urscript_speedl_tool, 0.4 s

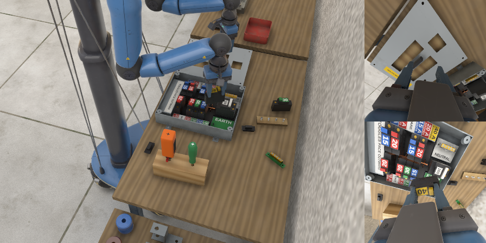R 128 937 911, 1 100 -1, 98 -1 20, 43. L 198 979 1244, 0 100 0, 33 0 -95, 60. Base. Camera 1102, 0 78 63, 100 0 0

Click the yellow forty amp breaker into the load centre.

speedl(in_tool([0.081, 0.035, 0.007, 0.00, 0.02, -1.27]), a=5) # right
rq_move(164) # right
speedl(in_tool([0.000, 0.000, 0.000, 0.00, 0.00, 0.00]), a=5) # left
rq_move(92) # left
set_base([0.000, 0.000, 0.000])
